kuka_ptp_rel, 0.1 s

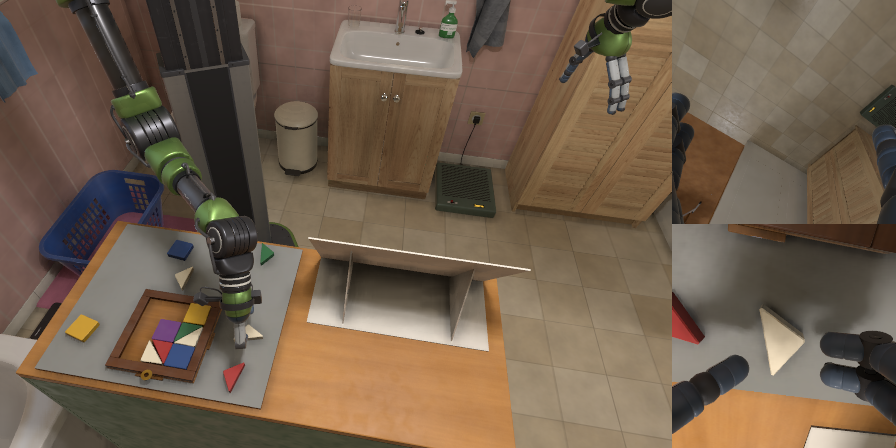R joints -18 22 69 -24 -59 -140, 640 -78 50, -1 0 -100, -97 26 1, 46, tips 0 -32 130, 12 31 131, -12 31 131. L joints 45 90 0 -29 -110 -48, 546 752 415, 10 10 -99, -99 0 -10, 126, tips 0 75 145, 12 -74 147, -12 -74 147. Torso joints 781. Base. Camera 1108 -77 897, -60 26 -75, 36 93 3

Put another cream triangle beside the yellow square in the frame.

R: GRIP(45.4)
